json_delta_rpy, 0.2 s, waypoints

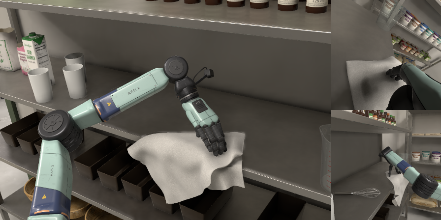R 499 288 14, 7 0 -100, 39 -92 3, 96, tips 15 -9 122, 21 106 124, 4 107 125, -13 107 122, -28 105 102. Camera 245 -662 640, 12 88 -46, 98 -17 -8

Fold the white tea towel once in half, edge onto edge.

{"arm": {"position": {"x": -1.3, "y": -2.5, "z": -6.0}, "rotation": {"roll": 0.7, "pitch": 0.2, "yaw": 2.5}, "thumb": {"thumb_x": 1.8, "thumb_y": 1.2, "thumb_z": 0.4}, "index": {"index_x": 0.1, "index_y": 0.1, "index_z": 0.1}, "middle": {"middle_x": -1.0, "middle_y": -0.8, "middle_z": 0.9}, "ring": {"ring_x": 0.0, "ring_y": -0.2, "ring_z": -0.7}, "little": {"little_x": -0.5, "little_y": -0.7, "little_z": 0.2}}}
